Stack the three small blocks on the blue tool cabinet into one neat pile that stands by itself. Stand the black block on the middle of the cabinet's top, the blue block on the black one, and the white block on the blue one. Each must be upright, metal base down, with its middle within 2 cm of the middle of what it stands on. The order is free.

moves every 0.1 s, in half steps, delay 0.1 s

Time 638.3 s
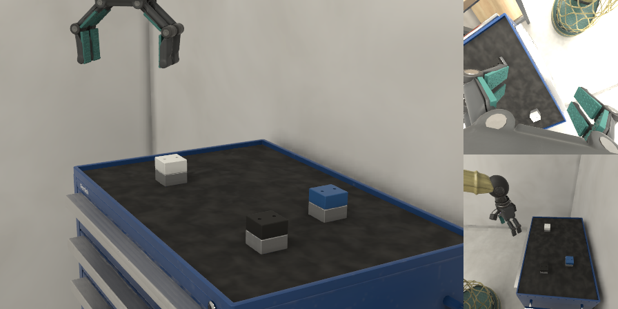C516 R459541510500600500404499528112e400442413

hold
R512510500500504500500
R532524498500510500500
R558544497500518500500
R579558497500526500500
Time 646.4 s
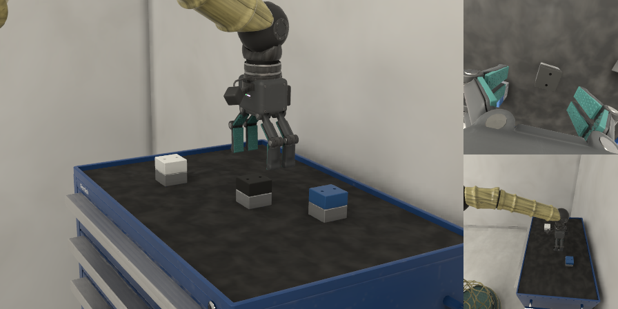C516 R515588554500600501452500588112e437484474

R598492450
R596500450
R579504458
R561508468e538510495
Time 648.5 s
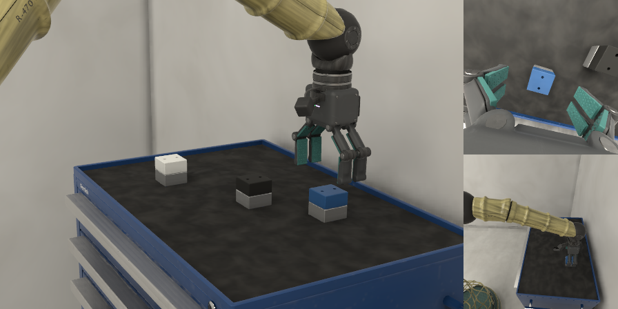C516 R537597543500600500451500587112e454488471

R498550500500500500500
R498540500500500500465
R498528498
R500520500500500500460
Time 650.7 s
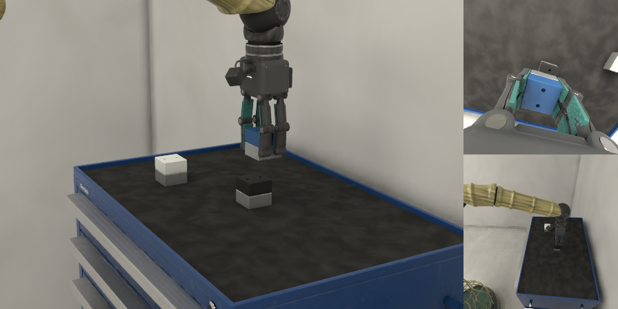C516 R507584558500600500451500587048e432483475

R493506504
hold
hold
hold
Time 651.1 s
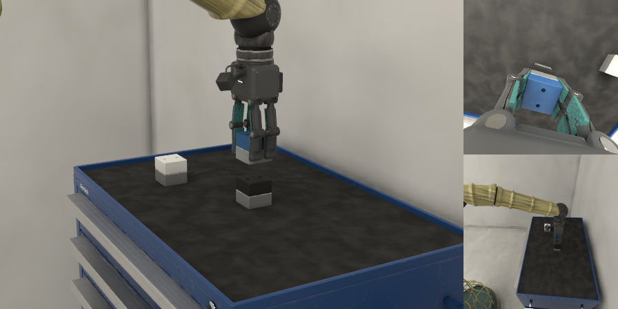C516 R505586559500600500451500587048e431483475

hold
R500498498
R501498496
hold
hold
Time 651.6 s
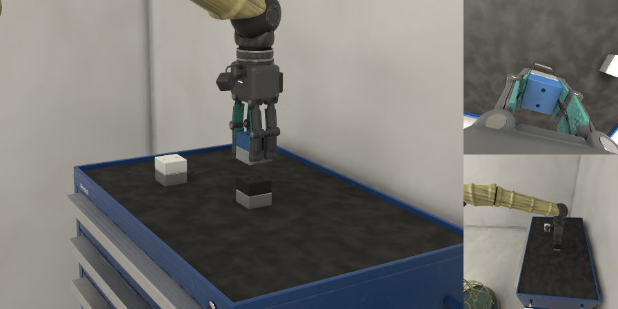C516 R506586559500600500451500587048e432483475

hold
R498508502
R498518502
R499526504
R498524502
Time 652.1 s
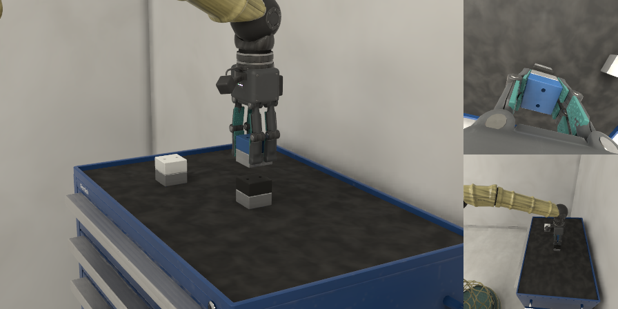C516 R506589559500600500451500587048e432485476

R498520500
R498516500
R498512500
R500512500500500500524
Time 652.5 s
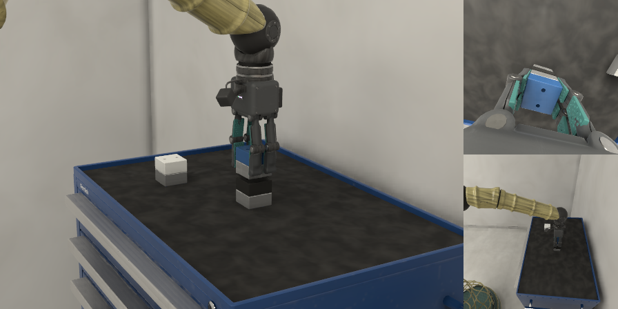C516 R505593559500600500451500587048e433486477

hold
hold
hold
hold
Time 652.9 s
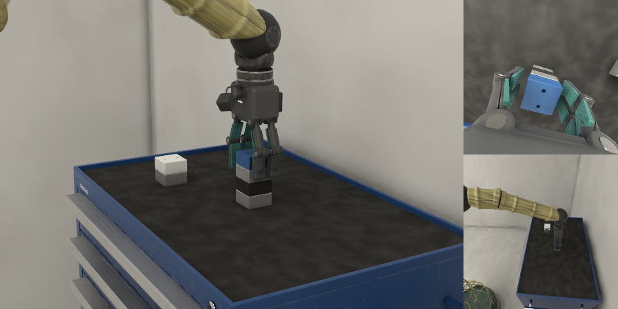C516 R506595559500600500451500587072e433487477

hold
R498480500500500500540
R496456501
R482438512
R462438526
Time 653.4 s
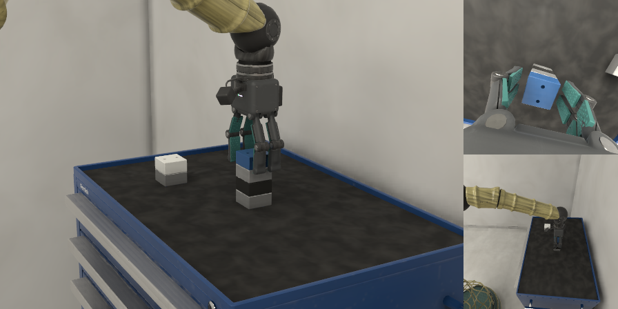C516 R505589560500600500451500587096e431484476

R441458544
R427484555e455514519
R422500558
R420502559
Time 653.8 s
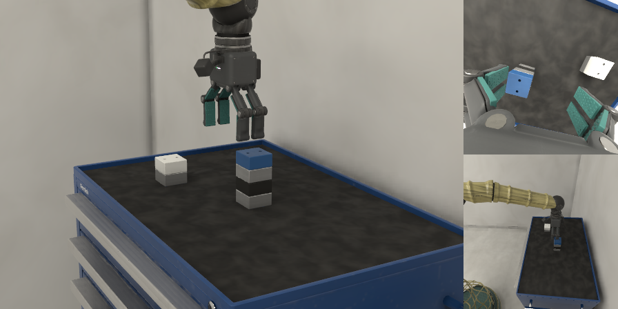C516 R492581570500600500451500587112e423486479

R422502558
R422504558502498500500
R422510560
R427514555
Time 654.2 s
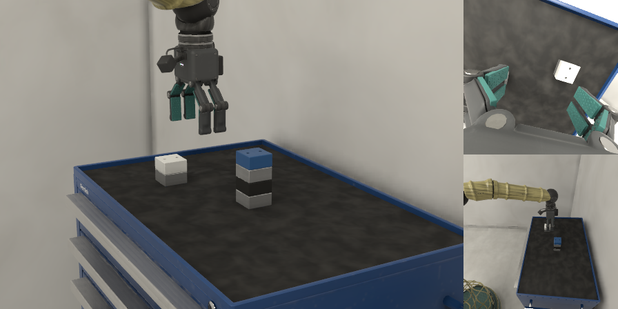C516 R475582582500600500451500587112e415491483

R447528539e499522515
R470536522e510514508
R491528506
R498514500
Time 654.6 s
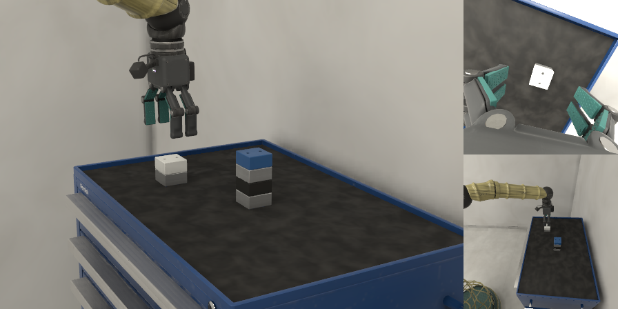C516 R465588590500600500451500587112e415495486

hold
hold
hold
hold
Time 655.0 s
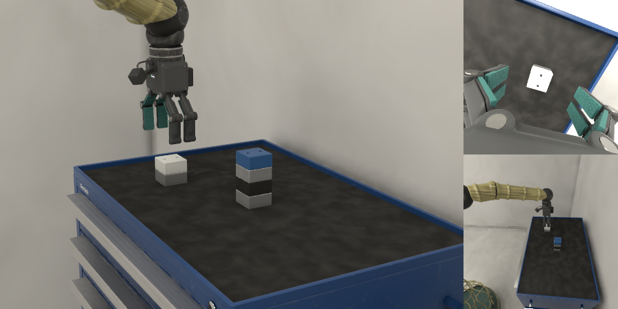C516 R465589590500600500451500587112e415495486

hold
R500516498
R502534498
R504548499498502500500
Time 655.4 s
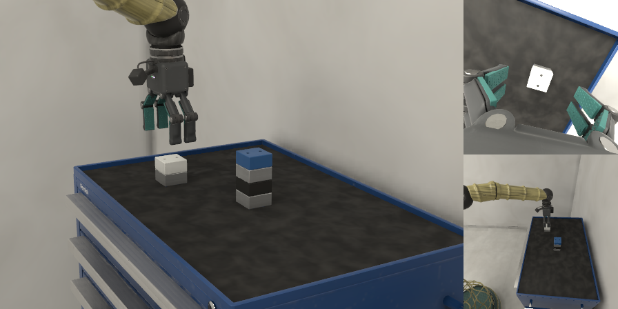C516 R465592589500600500451500587112e415497487

R504552499500502500484
R502550498
R500540498500500500465
R500528500
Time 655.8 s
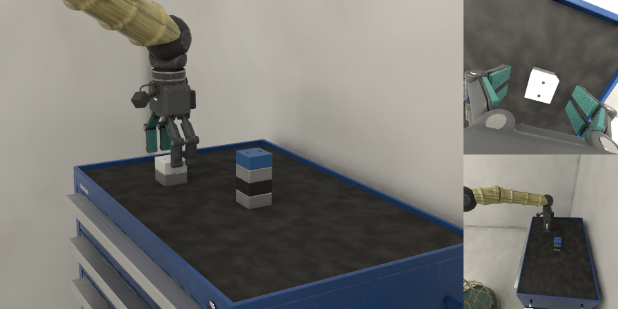C516 R466603589500600500451500587079e416501489

R498522500500500500460
R498514498500500500460
R500506498500500500469
hold
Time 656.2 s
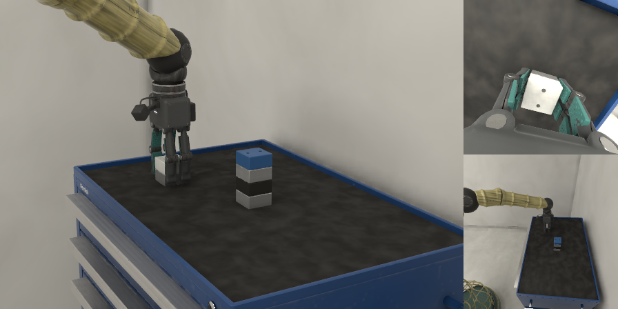C516 R466606589500600500451500587048e417502490

R500502500
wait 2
R502482500
R504456497
R511424492
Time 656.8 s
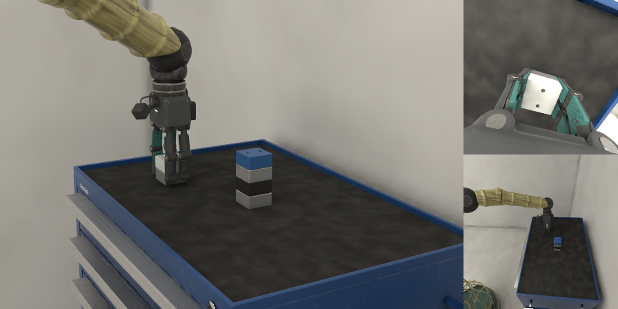C516 R466603589500600500451500587048e417500489

R519402482
R535400471e508452468
R551414459e514454467
R568434450
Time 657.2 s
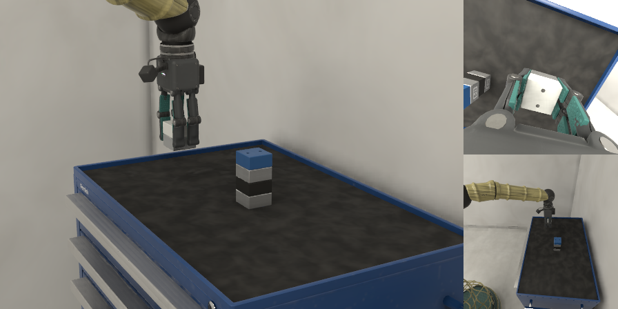C516 R473583583500600500451500587048e418490482

R578448442
R581464435
R583472435
R581478437
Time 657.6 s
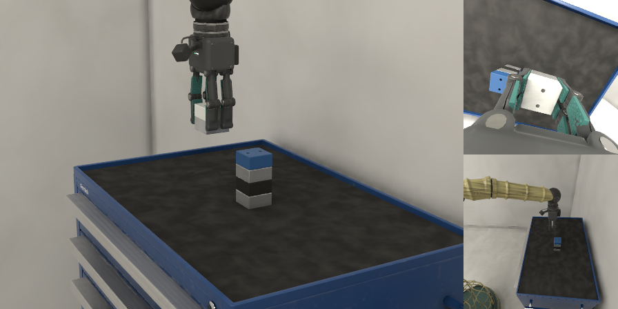C516 R491575570500600500451500587048e427482474

R576482442
R560494451
R542502465e518494490
R521504484e506500499
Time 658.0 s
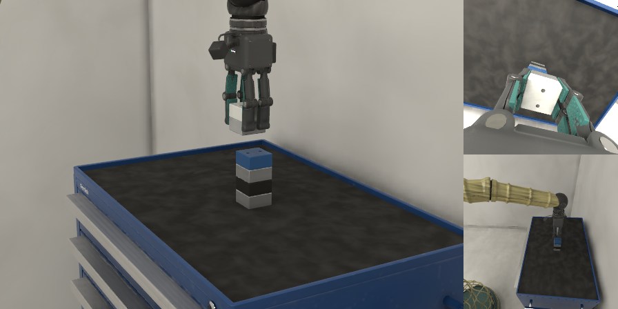C516 R504574560499600500451500587048e434478470

R507502495
hold
hold
hold
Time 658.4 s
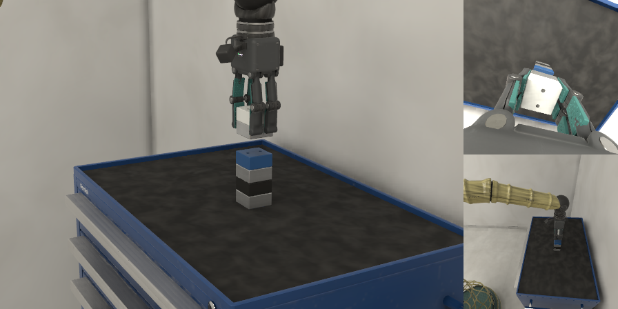C516 R506574559500600500451500587048e434478470

R498512500
R496526503
R498530502
R500526500
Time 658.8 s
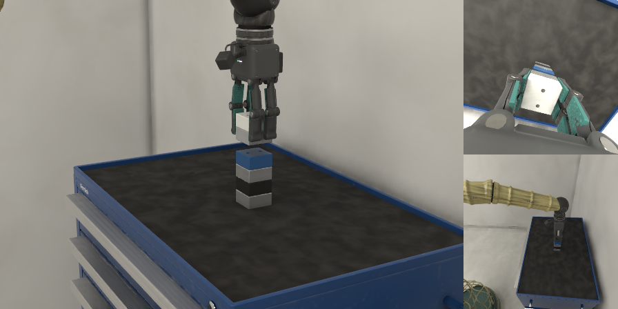C516 R505579559500600500451500587048e435480471

R500522498
R498518498502500500524
hold
R500500500500500500500
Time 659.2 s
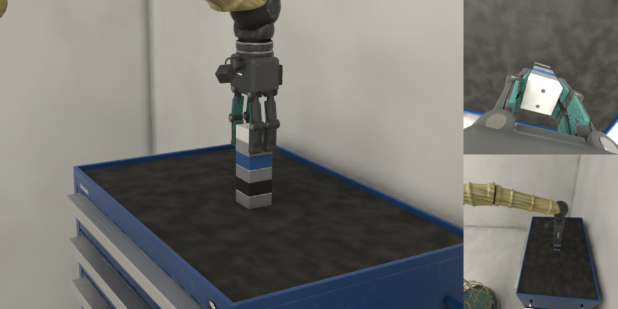C516 R505583559500600501451499587066e435480472

hold
hold
hold
hold
R498476498500500500540
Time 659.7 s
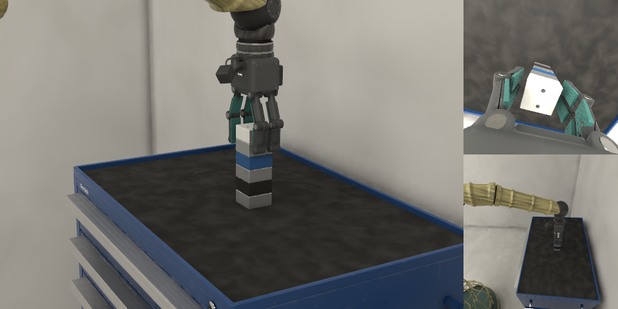C516 R505583559500600500451500587072e435481472

R498450500
R500422498
R496406493
R484408473
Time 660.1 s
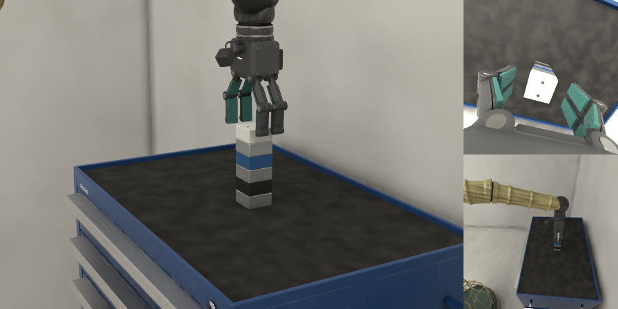C516 R505568559500600500451500587112e434476467

R472422451e460448455
R462444432e451444447
R459464425e450446443
R466482433e460458453
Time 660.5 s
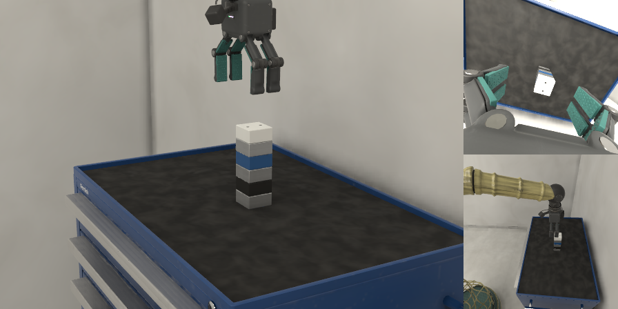C516 R498555546500600501451499587112e424464456

R477490454e471472469
R487498478
hold
hold
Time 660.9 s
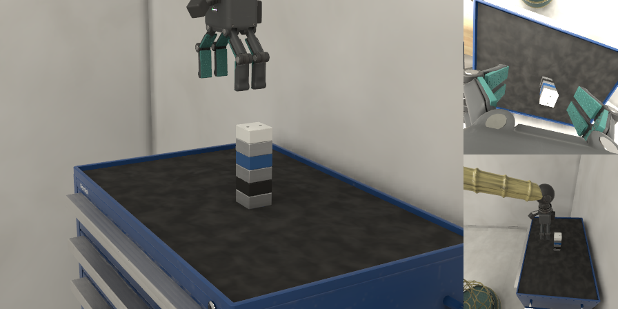C516 R495554539500600501451499587112e420460452

hold
hold
hold
hold
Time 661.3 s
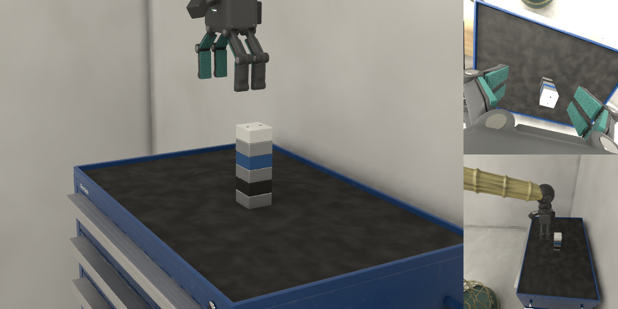C516 R495554539500600500451500587112e420460452

hold
hold
hold
hold
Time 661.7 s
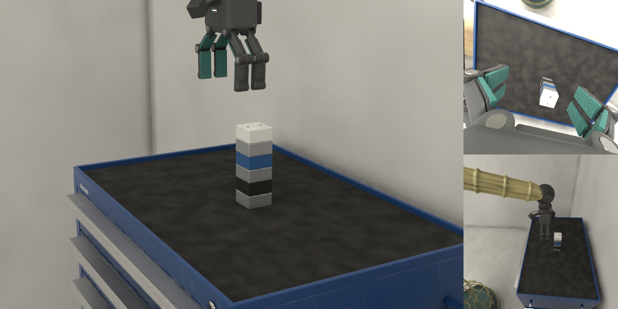C516 R495554539500600500451500587112e420460452

hold
hold
hold
hold
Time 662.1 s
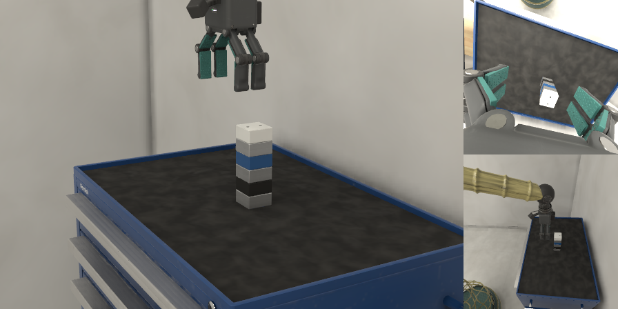C516 R495554539500600500451500587112e420460452

done
